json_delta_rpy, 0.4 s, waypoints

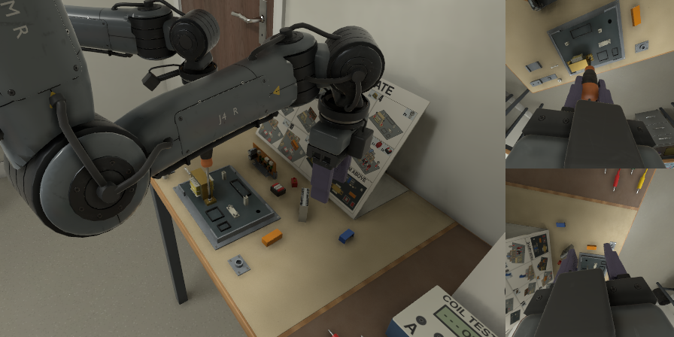R 399 -270 233, 0 0 -100, -94 -33 0, 52. L 310 5 203, -1 0 -100, -51 -86 1, 28. Base. Camera 47 -577 630, 43 65 -63, 84 -55 0

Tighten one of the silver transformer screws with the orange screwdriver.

{"right": {"position": {"x": -0.3, "y": 0.2, "z": -0.5}}, "left": {"position": {"x": -0.4, "y": -0.9, "z": -3.0}, "rotation": {"roll": -0.2, "pitch": -0.6, "yaw": -36.4}, "grip": 0.00}}
